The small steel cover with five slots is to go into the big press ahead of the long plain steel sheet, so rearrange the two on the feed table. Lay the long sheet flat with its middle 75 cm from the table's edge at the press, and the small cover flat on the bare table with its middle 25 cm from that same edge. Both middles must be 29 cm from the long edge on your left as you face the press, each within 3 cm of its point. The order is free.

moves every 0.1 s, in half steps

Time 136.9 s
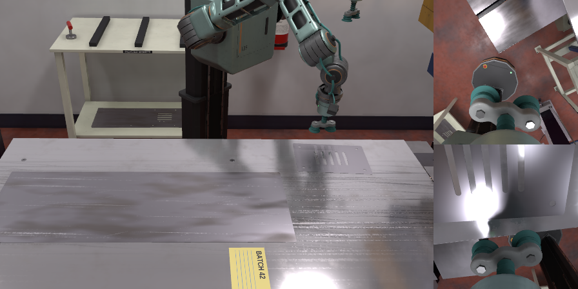C532 R584669548499600507401500484040e553580603 L609607611500600500432500427040e589552688

R515504509500542500500
R510502505500524498500
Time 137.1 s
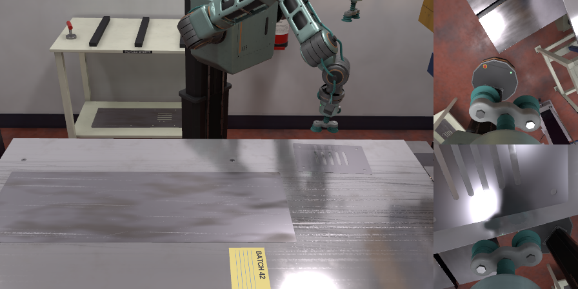C532 R586670549500600507400500503040e553580603 L609607611500600500432500427040e589552688

hold
hold
hold
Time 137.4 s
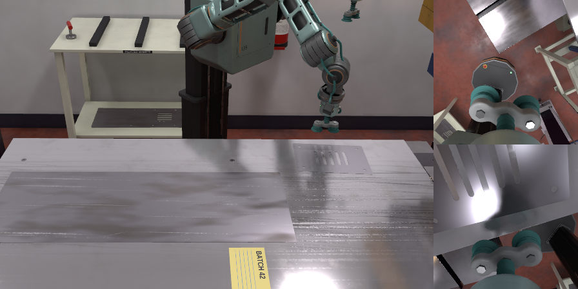C532 R586670549500600507400500504040e553580603 L609607611500600500432500427040e589552688

R502512500
R502526498
